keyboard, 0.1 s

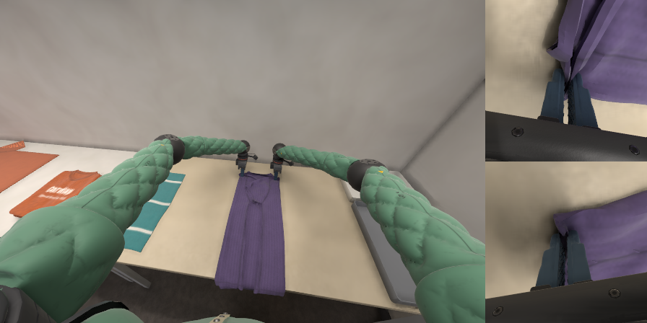R 222 807 752, -3 98 -20, -13 -20 -97, 5. L -2 807 785, -2 98 -19, -14 -19 -97, 6. Base. Camera 823, 0 66 75, 100 0 0

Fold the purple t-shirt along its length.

R> x1 L> r1 w1
